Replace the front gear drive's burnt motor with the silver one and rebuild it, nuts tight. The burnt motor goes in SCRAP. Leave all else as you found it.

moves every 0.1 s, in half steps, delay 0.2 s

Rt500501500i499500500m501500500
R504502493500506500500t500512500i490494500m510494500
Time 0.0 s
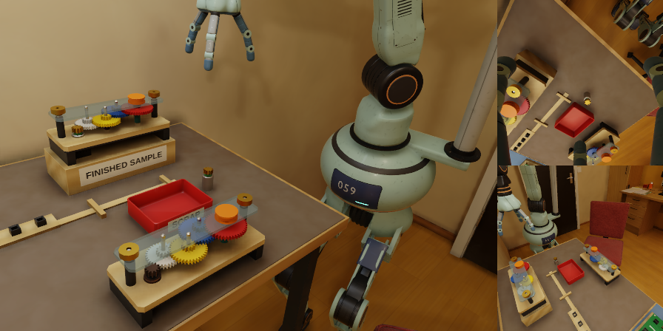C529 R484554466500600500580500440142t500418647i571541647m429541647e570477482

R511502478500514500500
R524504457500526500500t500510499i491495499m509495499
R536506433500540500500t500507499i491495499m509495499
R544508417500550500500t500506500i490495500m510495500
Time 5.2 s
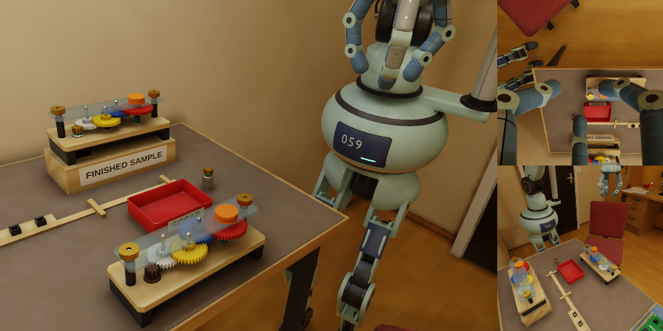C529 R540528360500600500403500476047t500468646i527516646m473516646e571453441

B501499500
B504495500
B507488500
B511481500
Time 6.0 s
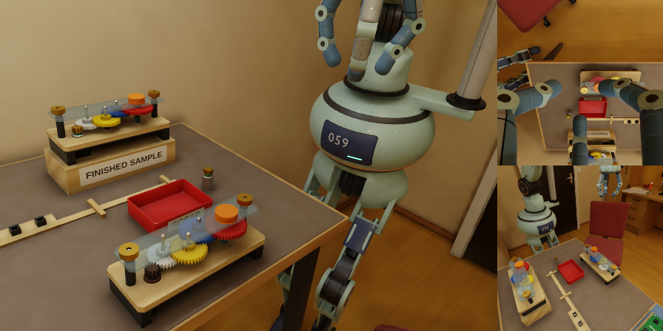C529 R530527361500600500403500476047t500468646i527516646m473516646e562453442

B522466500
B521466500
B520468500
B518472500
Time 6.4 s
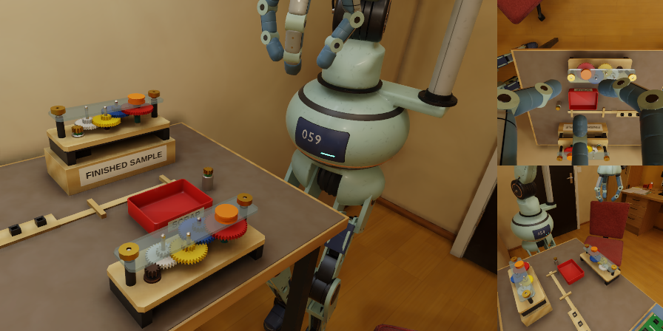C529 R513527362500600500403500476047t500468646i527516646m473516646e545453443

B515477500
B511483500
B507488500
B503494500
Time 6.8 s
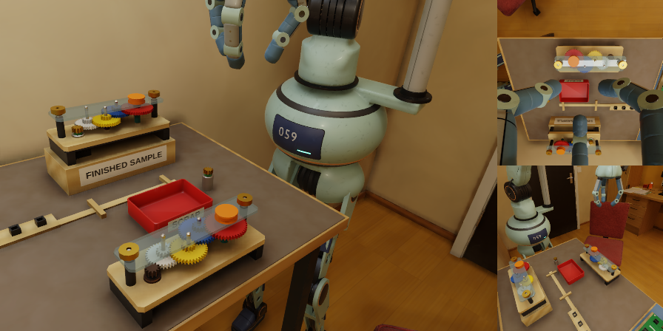C529 R499527363500600500403500476047t500468646i527516646m473516646e530453444

hold
hold
hold
hold
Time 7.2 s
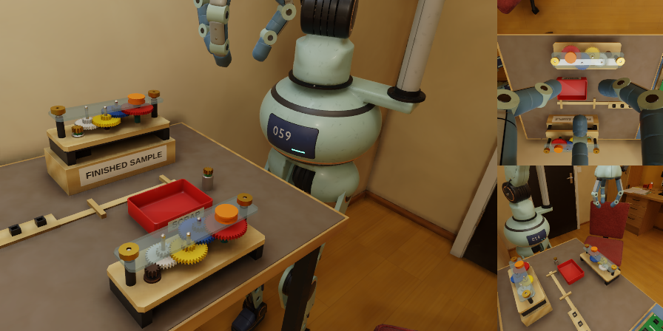C529 R496527364500600500403500476047t500468646i527516646m473516646e526453445

hold
hold
hold
R500518503
R500538506
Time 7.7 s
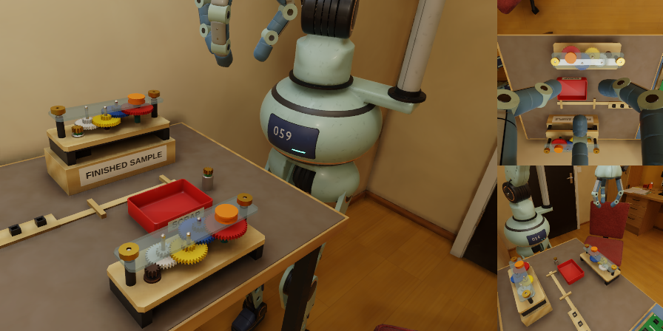C529 R496527364500600500403500476047t500468646i527516646m473516646e527453445

R502568510
R504592514
R504608517
R503612518
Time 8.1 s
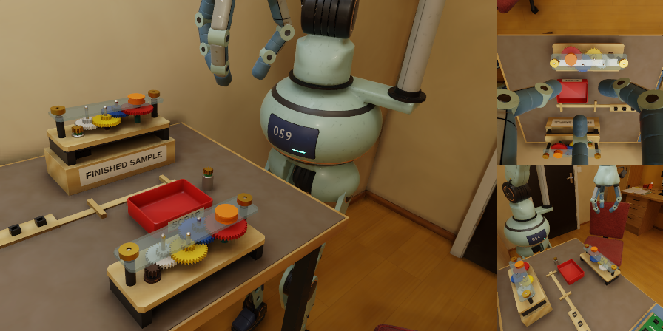C529 R497535365500600500403500476047t500468646i527516646m473516646e526454445

R503612518
R504610517
R504606517
R503602515
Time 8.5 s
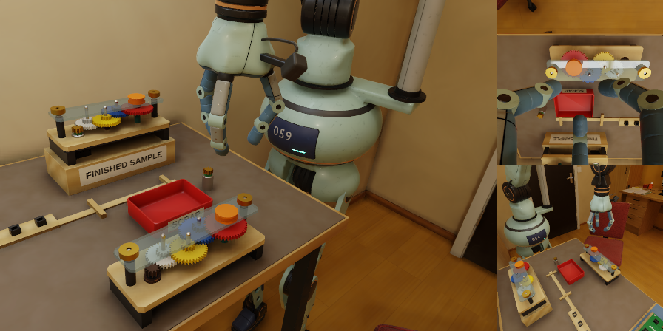C529 R497560369500600501403500476047t500468646i527516646m473516646e525457441

R501576511
R501550508
R502522504
R502506501
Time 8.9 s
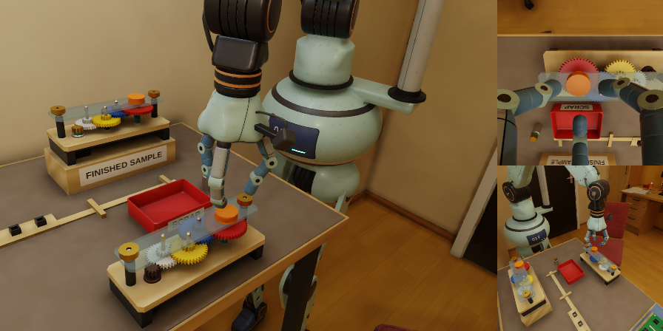C529 R498581372500600501403500476047t500468646i527516646m473516646e522463435

hold
hold
R499514502
R499526502
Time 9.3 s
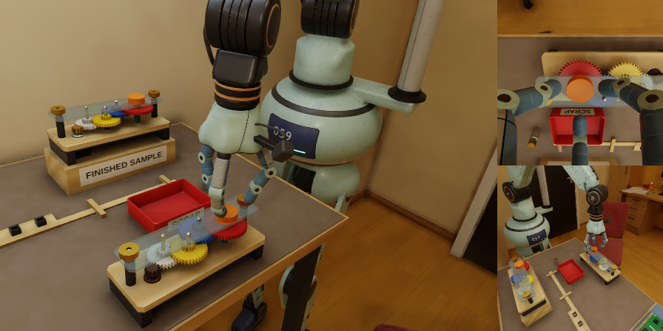C529 R498584372500600500403500476047t500468646i527516646m473516646e522464434

R499530502
R499526502
R500514500
R500504500
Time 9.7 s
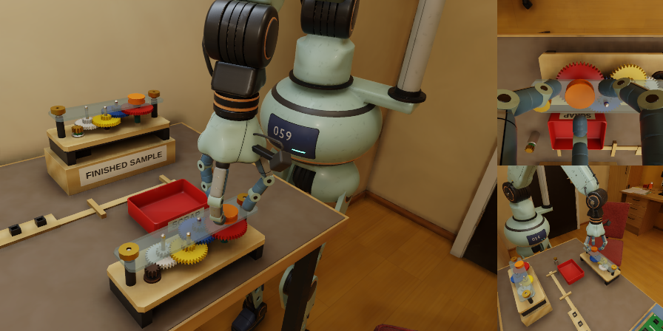C529 R498588373500600500403500476047t500468646i527516646m473516646e521466433

hold
hold
Rt500505500i496498500m504498500
hold
Rt500505500i496498500m504498500
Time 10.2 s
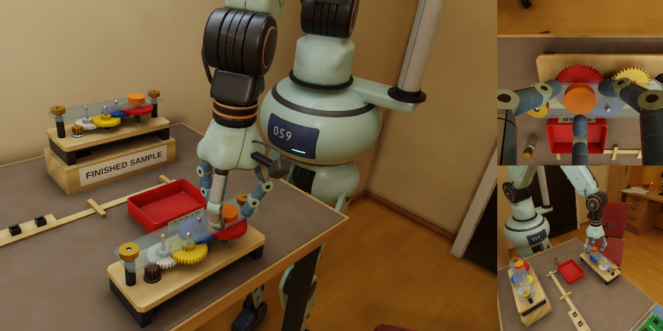C529 R498590373500600500403500476047t500468646i527516646m473516646e520467432

Rt500505500i496498500m504498500
Rt500505500i496498500m504498500
R500500500500498500500t500505500i496498500m504498500
Rt500501500i499500500m500499500
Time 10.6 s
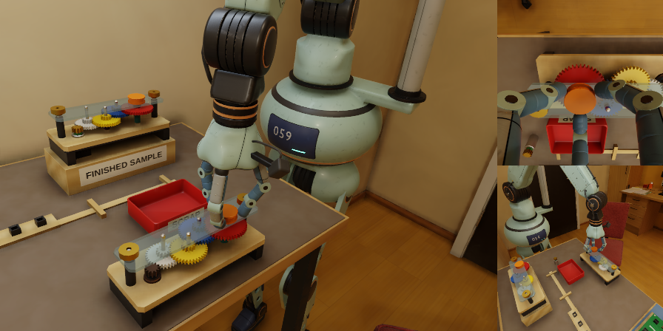C529 R498590373500600500403500476035t500475647i523513647m478513647e520467432

Rt500511495i485491493m515491493
Rt500523488i472483482m528484482
Rt500530482i464479472m537479472
R500494500m535481474
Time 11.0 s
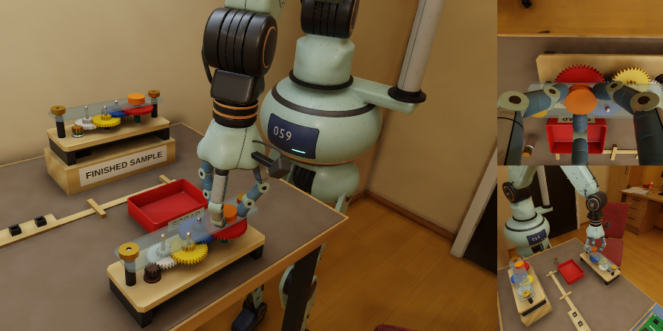C529 R498590373500600500403500475029t500478646i520512646m480511646e520467432

R500486500500502500500t500527484i466480474m534482475
R498480499
R500480500m534483475
R500482500
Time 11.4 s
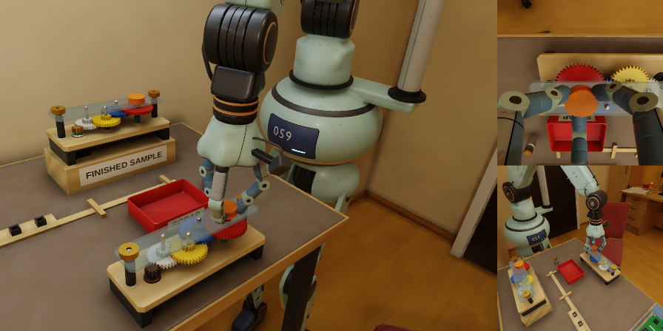C529 R498588373500600500403500476026t500480645i519511645m481509645e521466433

R500484500
hold
R500498500
hold
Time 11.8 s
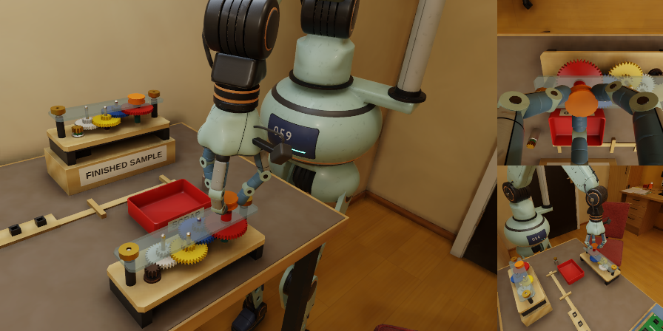C529 R498585373500600500403500476026t500480645i519511645m481510645e521464434

hold
hold
R509496511500514500500t500526485m535484475
R520492523500532500500t500521489i472482481m529487482
R537492542500556500500t500517492i476485485m525490486
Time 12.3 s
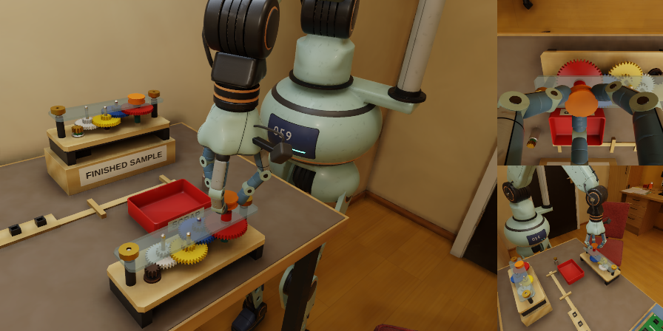C529 R498585373500600500403500476026t500480645i519511645m481510645e521464434

R553498558500578500500t500514494i479487488m521492489
R562504566500588500500t500512495i481489490m518493491
R564512570500594500500t500511495i482491491m516494492
R564526570500596500500t500510496i483492492m515494493
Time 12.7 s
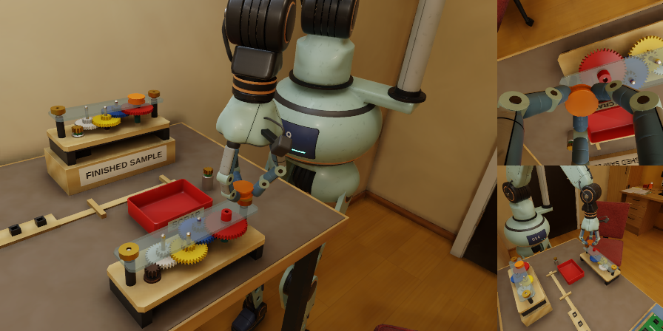C529 R506583381500600500401500515027t500480645i520511646m482511645e525458439

R562540569500594500500i484492493m514495494
R556552561502586501500t500509496i485493493m513495494
R545560552500572500500
R527566531501542498500t500508497m512495495
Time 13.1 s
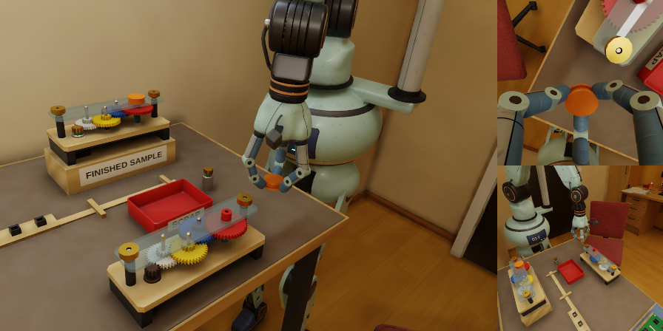C529 R519589396500600500434500575028t500479645i521511646m482512645e530453444

R509568511501516498500i486493494
R500564500
R500558500m512495495
R500542500i486494494
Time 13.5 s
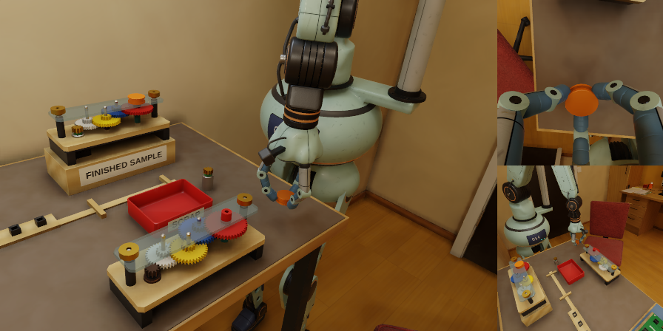C529 R526603403500600500464500593028t500479645i521511646m482512645e531459436

R500524500
R500510500t500507497
hold
hold
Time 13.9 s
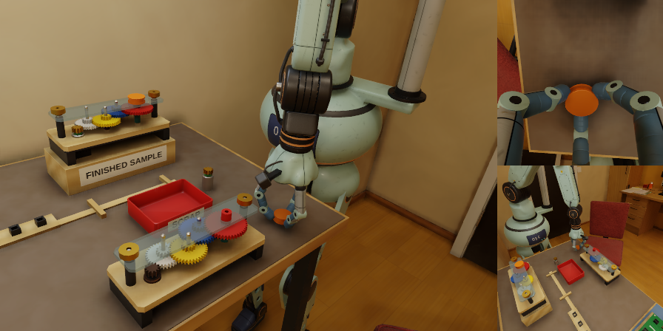C529 R526612403500600501464500593028t500479645i521512646m482512646e529466430

Rt500505498i489495496m509496497
Rt500502499i496498499m503499499
Rt500499500i501500500m499501500
R500498500t500497500i503502500m498502500
R500484500t500495500i504502500m496502500
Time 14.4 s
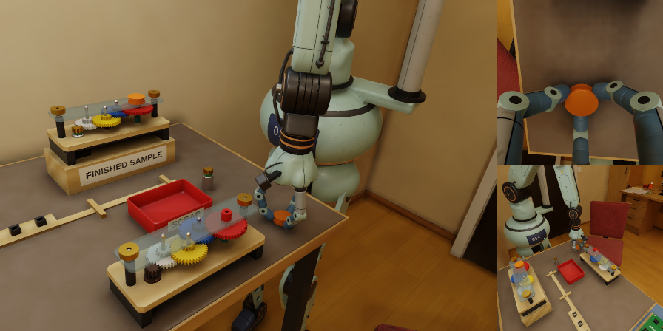C529 R526613403500600500464500593029t500479646i521512646m481512646e529466429

R500464500t500493501i505503500m494503500
R500442500i503502500m495502500
R498428499500502500500
R491420492500506500500t500498500
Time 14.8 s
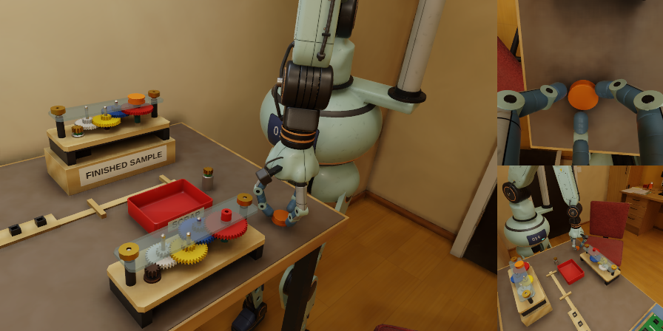C529 R526609403500600500464500593039t500473646i525514646m477514646e530463432

R482420482500514500500
R460430461500528500500
R438442440500542500500
R426464429503552500500
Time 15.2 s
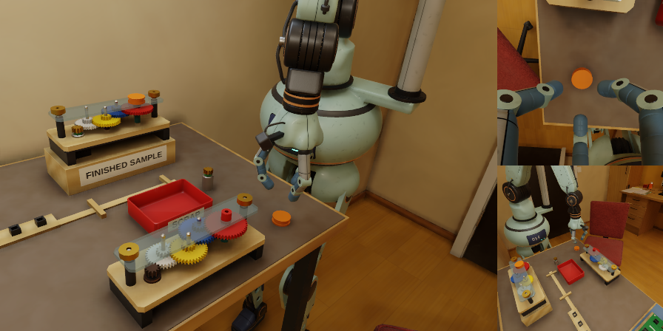C529 R524592402500600500469500595045t500470646i526515646m474516646e532453443

R426486429502552501500
R446506449500538500500
R469514471499522502500
R485510487
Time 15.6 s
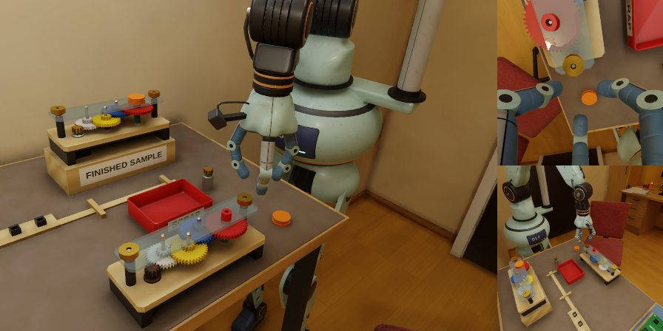C529 R509584387500600500504500600045t500470646i526515646m474516646e527455442

R495502496499502502500
hold
hold
R503510500t500504500i496498500m503498500
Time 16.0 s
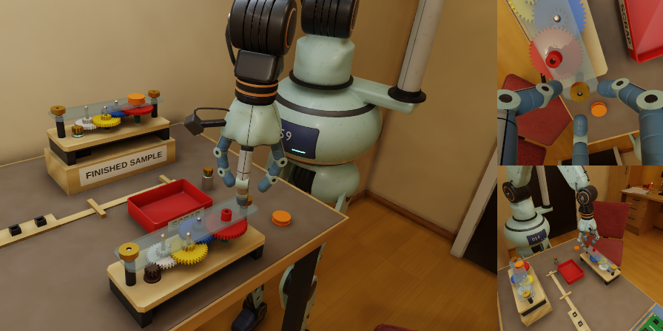C529 R505585384500600500514500599045t500470646i526515646m474516646e524458439

R503518500
R502522501t500504500
R502518501t500501500i499499500m501499500
R500510500t500504499i494497498m505497498
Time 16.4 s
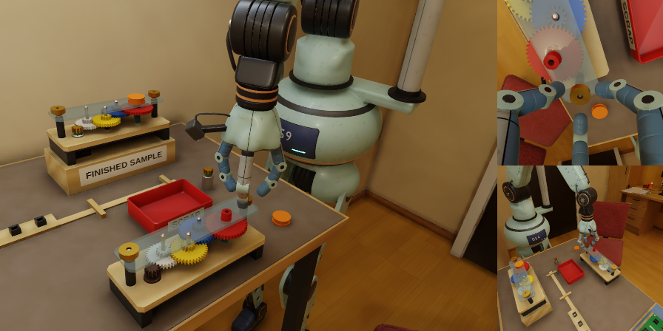C529 R505588384500600500514500599039t500473646i523513646m476514646e524459438

Rt500501500i498499500m501499500
Rt500505498i493496498m506496498
Rt500501500i500500501m500500501
Rt500503501i498499501m501499501
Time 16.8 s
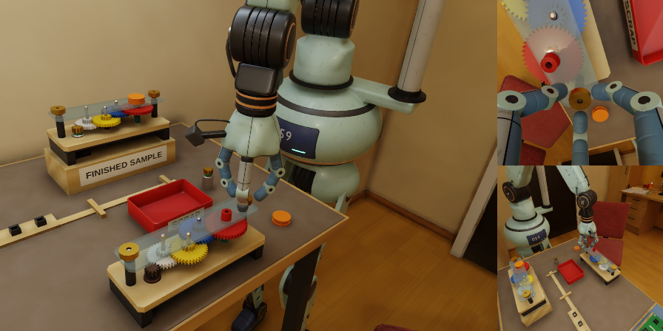C529 R505590384500600500514500599032t500476646i520512646m479512645e524460437

Ri498499502m501499502
Rt500503501i497498501m503498501
R500500500500498500500t500505500i496497500m504498500
Rt500505500i499499500m505497500
Rt500500499m505497500
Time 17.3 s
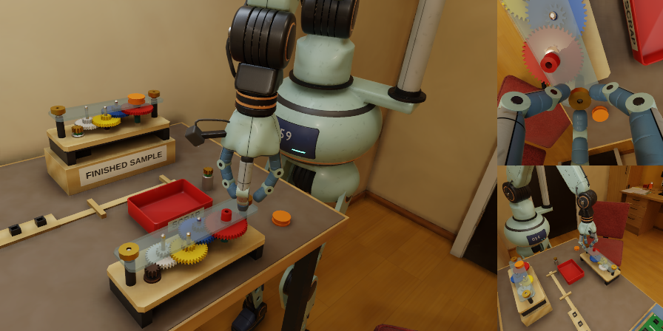C529 R505590384500600500514500599026t500479647i517510647m481511647e524460437

R500502500500494500500t500502499i497498499m501500500
R500502500500472500500t500507497i490494495m506496496
R500500500501446498500t500512496i486492493m511494494
R500500500501418498500i487492493m512494493
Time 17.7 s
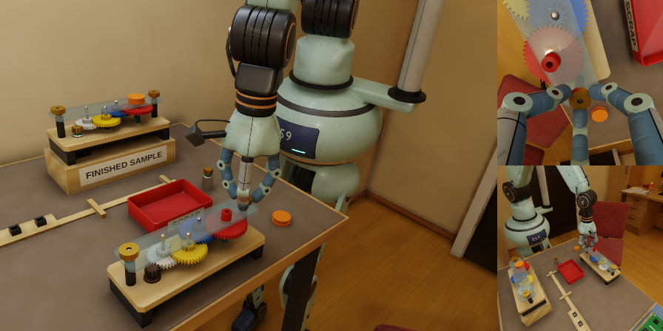C529 R505590384500600500511500599023t500480647i517510648m484509647e524460437

R500500500500396500500m512495494
R502500501500388500500t500510495i488491493m513494493
R502500501501386498500t500512494i486490492m515493492
R499500502501384498500t500513494i485489491m516492491
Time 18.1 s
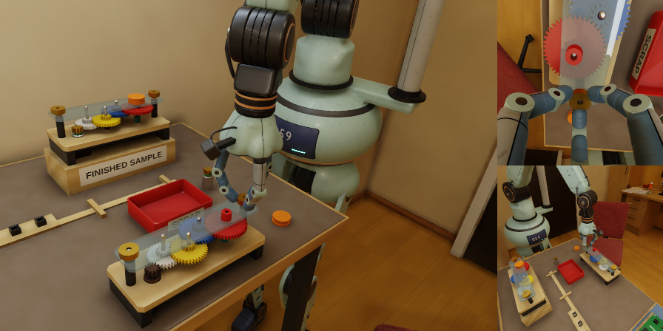C529 R505590383500600500455500589020t500482647i515510647m484508646e524461437

R499500502500382500500i484488490m517492491
R499498502500386500500
R499498502501384498500
R500500500501382498500
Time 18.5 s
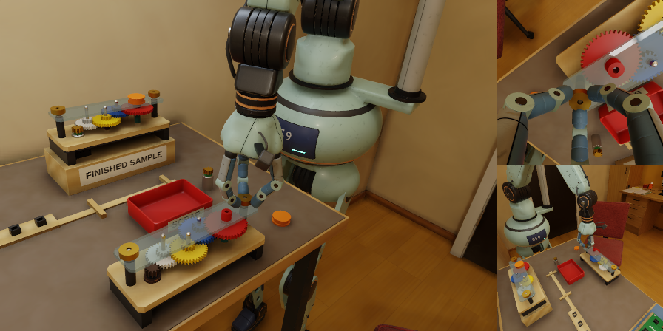C529 R505590384499600500403499524019t500482646i515509647m484508646e524461437

R500500500501384498500i483490490m515491491
R500498500501386498500
R500498500500386500500
R500500500498384499500
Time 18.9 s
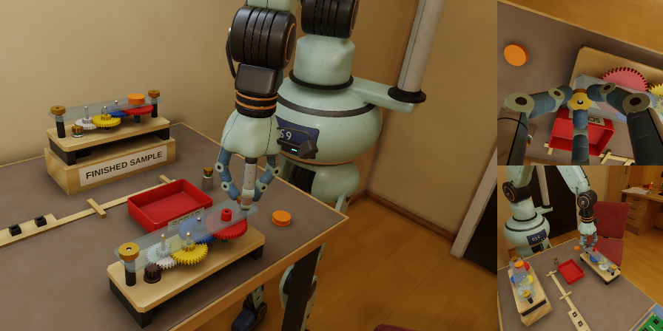C529 R505590384500600500420500440019t500482646i516508647m485509646e524461437

R500500500501386498500
R500498500501384498500
R500498500500384500500
R500500500500384500500
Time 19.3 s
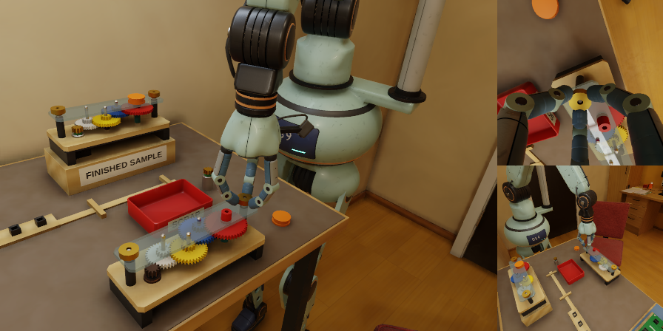C529 R505590384500600500493500400019t500482647i515508646m484509646e524461437

R500498500500386500500
R500498500501382498500
R500500500501382498500
R500500500500384500500
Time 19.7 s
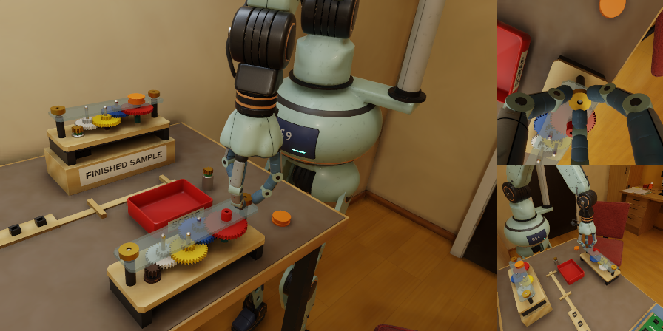C529 R505590384500600500571500430019t500482647i515508646m484508646e524460437

R500498500498386499500
R500498500500384500500
R500500500500384500500i484491491m517492491
R500500500501384498500
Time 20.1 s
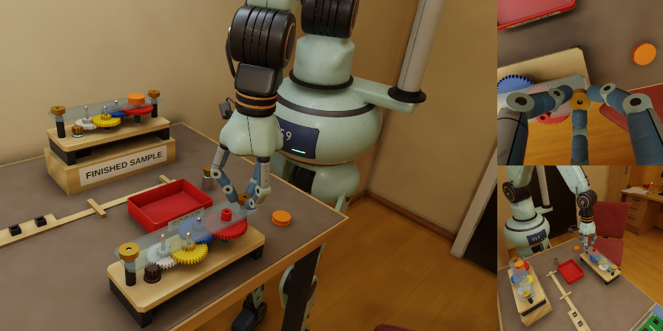C529 R505590384500600500599500510019t500482647i515508646m484508646e524460437

R500498500501392498500
R502500501500434500500
R502500501500476500500
Rt500512495i486492493m514493493
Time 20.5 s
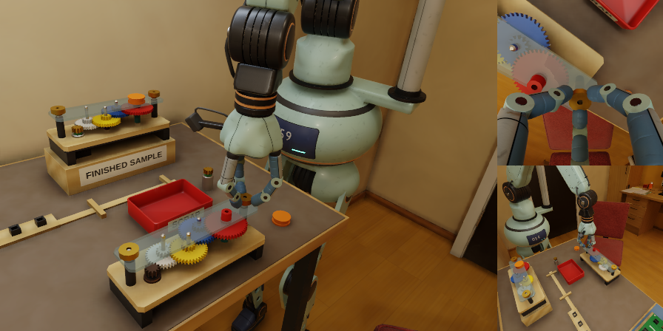C529 R505590384500600500559500581019t500482647i515509646m485509646e524461437

R500500500500500500500t500513494i485491492m516492491
Rt500510496i488493494m513493494
Rt500503499i496497498m504498498
R502500501500506500500t500499500i501500500m499500500
R502500501500528500500t500497500i503501500m497502500
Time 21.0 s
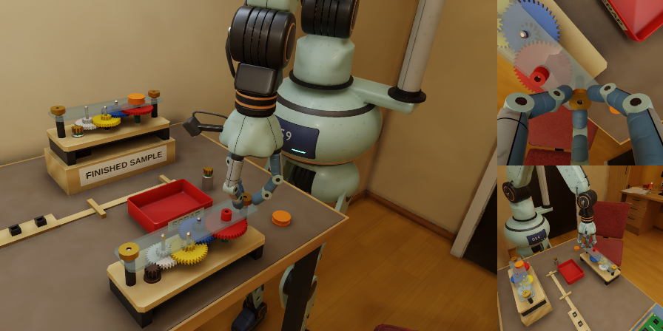C529 R505590384500600500549500587020t500482647i515509647m484509646e524461437

R502500501500556500500t500496500i503502500m496502500
R500500500500582500500
R500500500500602500500i502502500m498501500
R500500500500612500500
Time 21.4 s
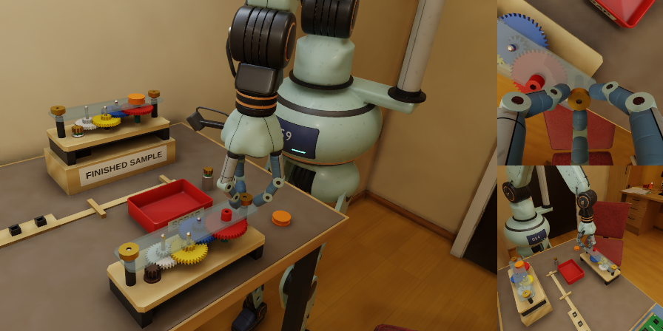C529 R505590384500600500573500568027t500478647i518510647m481510646e524460437

R500500500499612502500
R498500499499614502500
R500500500500614500500
R500500500500616500500m500501500
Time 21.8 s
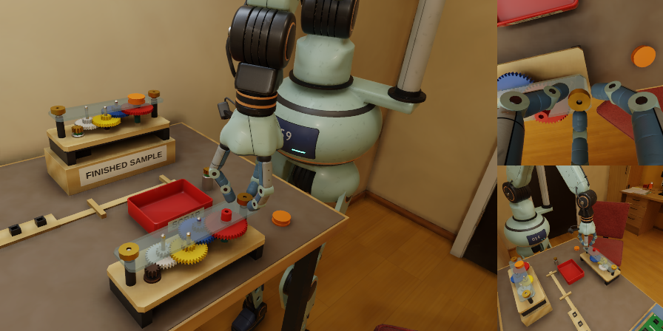C529 R505590384500600500600500493030t500477647i520511647m480511646e524460437

R500500500500614500500
R500500500500612500500
R500500500500614500500
R500500500500614500500
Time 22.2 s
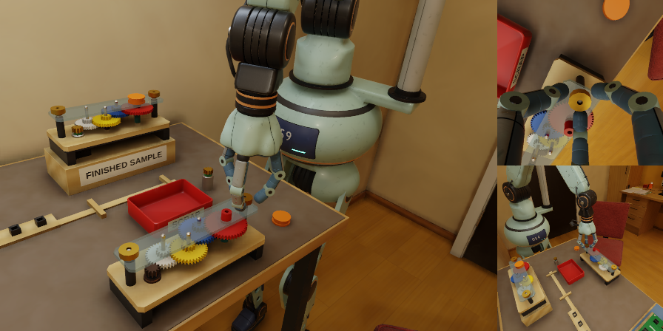C529 R505590384500600500560500420030t500477647i520511647m480512646e524460437

R500500500500612500500
R500500500500614500500
R500500500500614500500
R500500500500614500500
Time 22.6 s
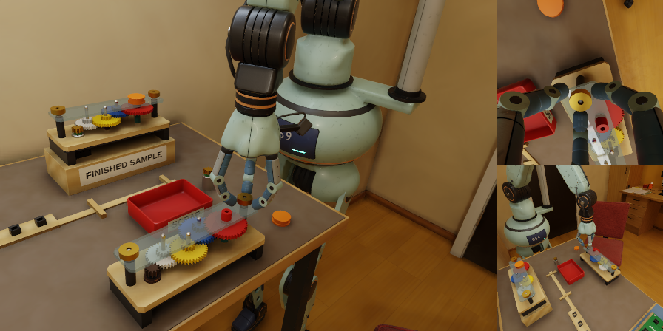C529 R505590384500600500478500402030t500477647i520511647m480512646e524460437

R500500500500612503500
R500500500500614503500
R500500500500612500500
R500500500500614500500
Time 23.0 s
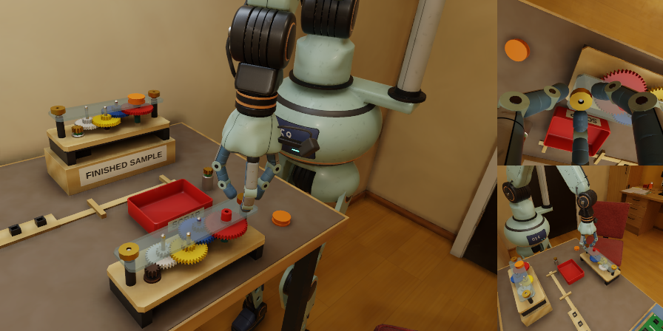C529 R505590384499600500412500452030t500477647i520511647m480512646e524460437

R500500500499614502500
R500500500499612502500
R500500500499614502500
R500500500500614500500
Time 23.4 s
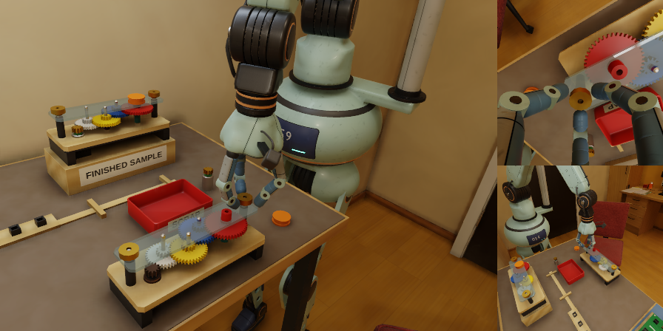C529 R505590384500600500406500535030t500477647i520511647m480512646e524460437

R500500500500606500500
R500502500500566500500
hold
R500500500
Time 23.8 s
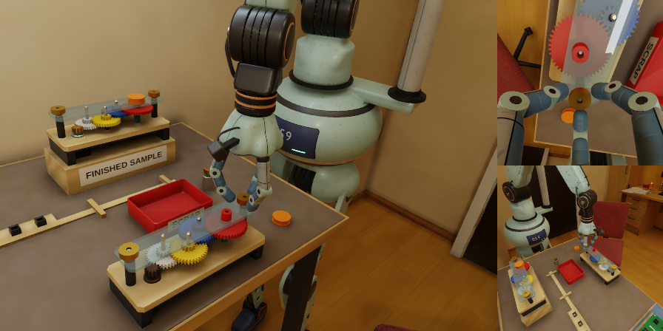C529 R505590384500600500459500591030t500477647i520511647m480512646e524460437

hold
Rt500506499i495497499m504497500
hold
Rt500506500i495497500m504497500
R498500499t500499500i500501500m504497500
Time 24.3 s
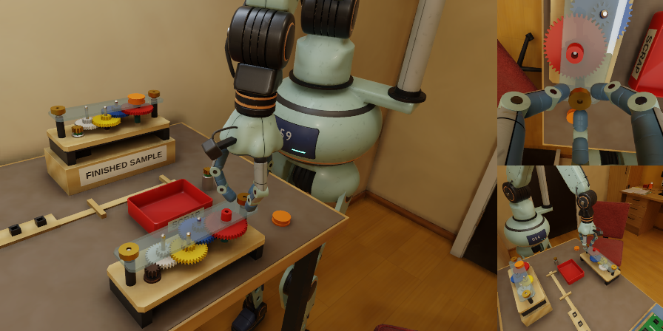C529 R505590384500600500463500593026t500480647i518510647m482511647e523461437

R498500499500494500500m504497500
R500500500500472500500t500505498i495497498m505497498
R500500500500446500500t500510497i490494496m509495495
R498500499500418500500t500511496i488492494m512495493
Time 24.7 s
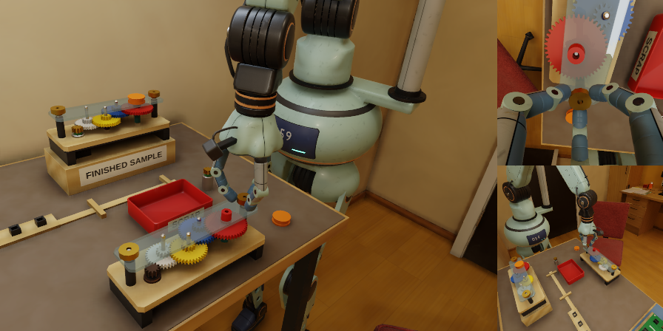C529 R505590384500600500458500591023t500479647i517510647m484509648e523461437

R498500499500398500500t500509496m511496494
R500500500500388500500
R500500500500386500500t500509496i489492494m513496494
R498500499501386498500t500510495i488491493m514495493
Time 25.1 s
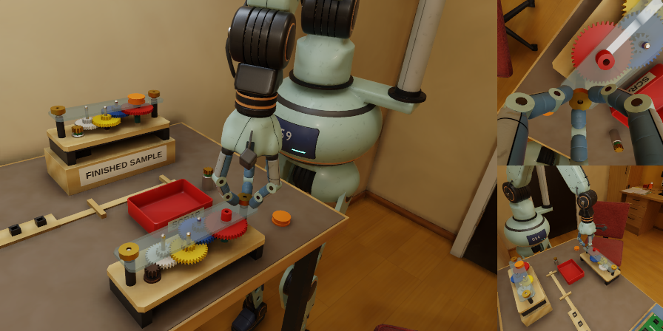C529 R505590384500600500412500547020t500482646i515510646m484507646e524461437

R498500499501386498500t500511495i487491493m515495493
R498500499498386499500
R500500500498386499500
R500500500501388498500
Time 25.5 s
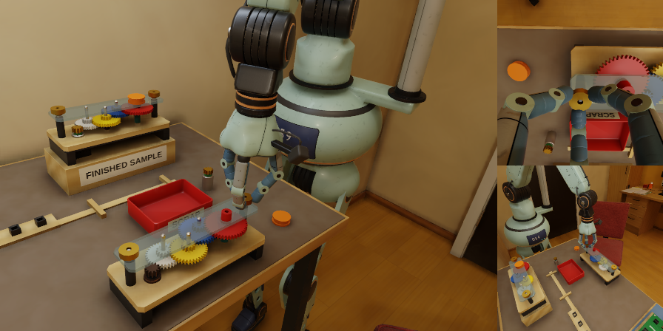C529 R505590384500600500407500464019t500483646i515510646m484507646e524461437

R498500499503386500500
R498500499500384500500
R500500500498386499500
R500500500500388500500
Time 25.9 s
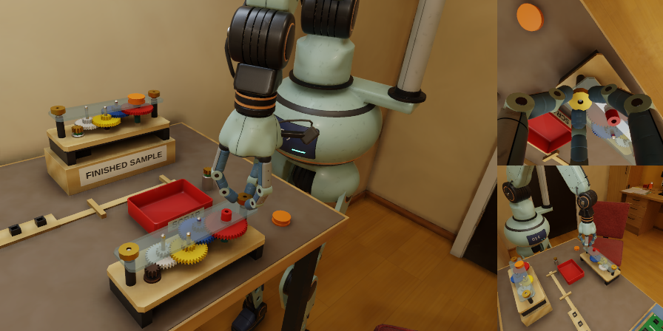C529 R505590384500600500466500406019t500483646i515510646m484507646e523461437

R500500500500386500500
R500500500501386498500
R500500500501386498500i487490492m515496493
R500500500500386500500
